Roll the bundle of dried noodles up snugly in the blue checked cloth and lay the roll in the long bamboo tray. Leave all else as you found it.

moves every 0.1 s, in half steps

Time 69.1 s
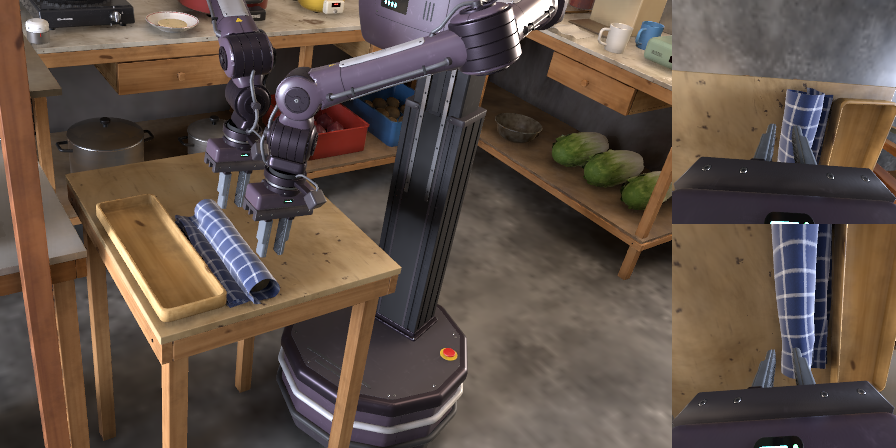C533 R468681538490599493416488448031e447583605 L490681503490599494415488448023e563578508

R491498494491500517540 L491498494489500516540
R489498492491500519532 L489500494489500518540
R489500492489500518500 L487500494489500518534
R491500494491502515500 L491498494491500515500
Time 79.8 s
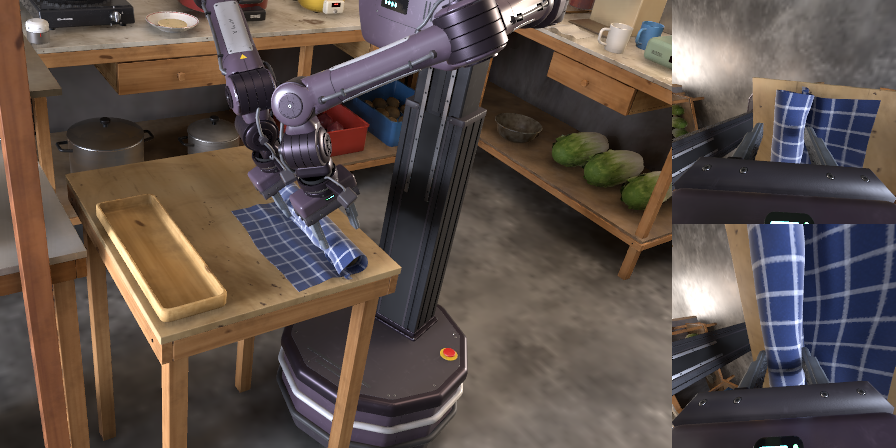C533 R502690559543587526426550455046e451595603 L522681522537590523423543453058e557576511

L515490509497500506500
L517492509497498508500
L516496511497500508496
L516500511497500506500
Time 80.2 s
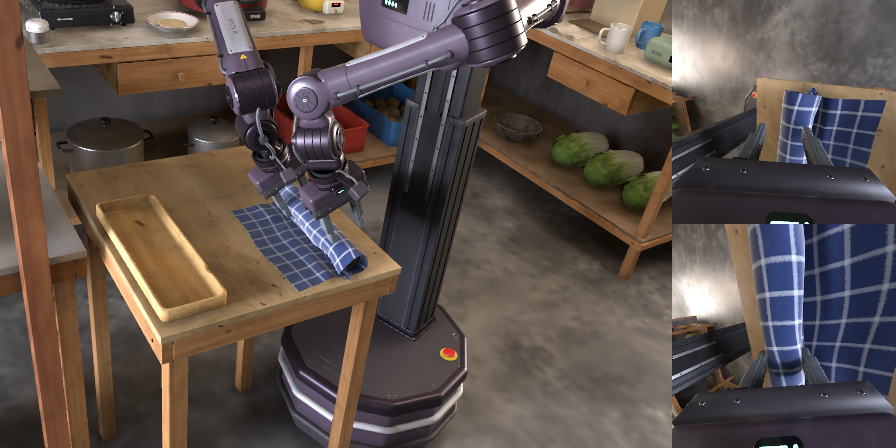C533 R502690559543587526426550455046e451595603 L525680524532592520421538452050e564574507

L514502511497500506496
L511504508497500506500
L509504506497500504496
hold
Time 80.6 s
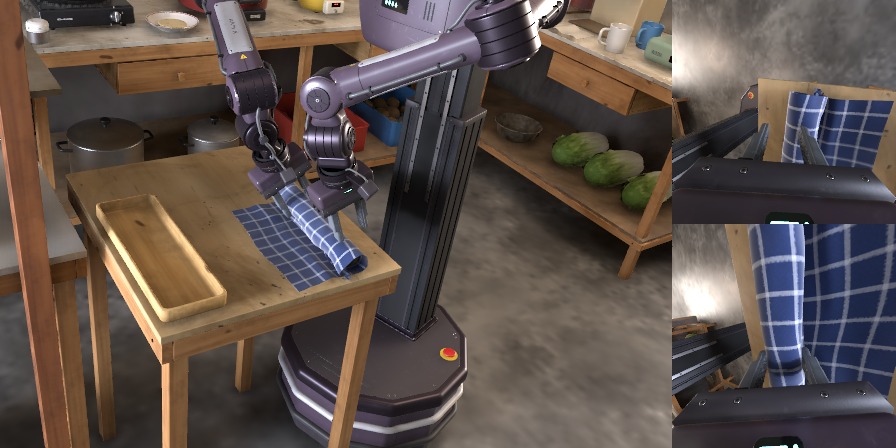C533 R502690559543587526426550455046e451595603 L527681525529594518420534451042e568574505

L503498505500500500496
L502498502
L502498502500500500496
hold
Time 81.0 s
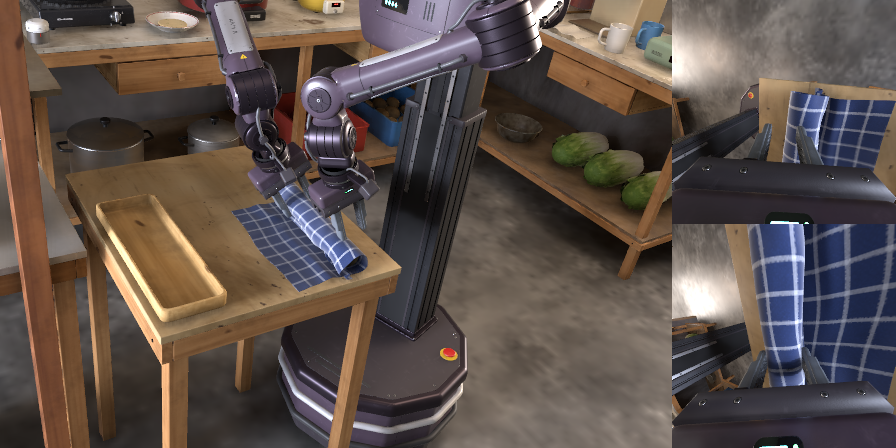C533 R502690559543587526426550455046e451595603 L527681526529594518420535451034e568574505

L502500500500500500496
hold
L502500502500500500496
hold
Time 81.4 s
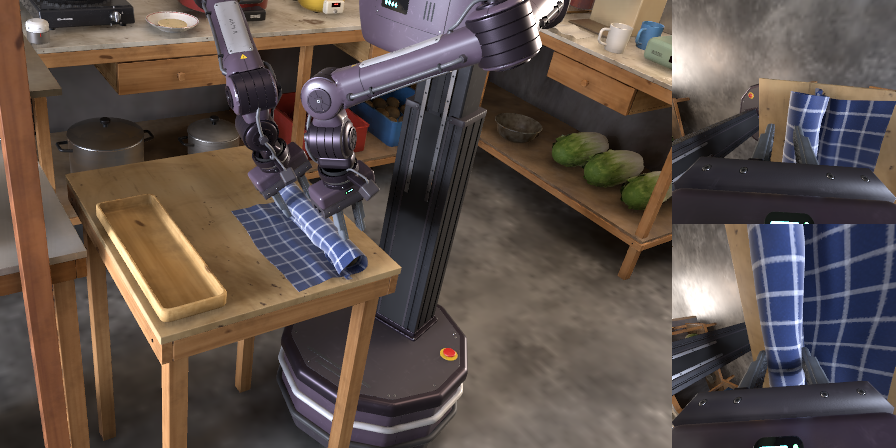C533 R502690559543587526426550455046e451595603 L527681525529594518420535451026e568574505

L502500502500500500496
hold
L502502502500500500496
hold
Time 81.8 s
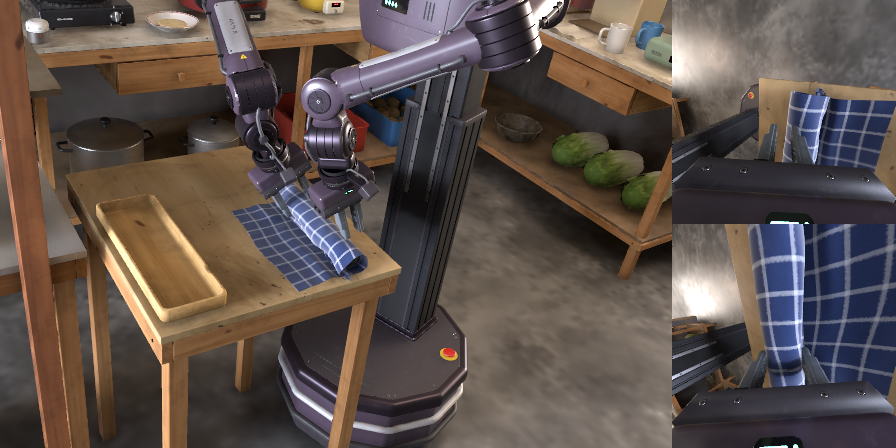C533 R502690559543587526426550455046e451595603 L527681526529594519420535451018e568574505

hold
L502500502
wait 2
L502498500
hold
L502500502
L504502503
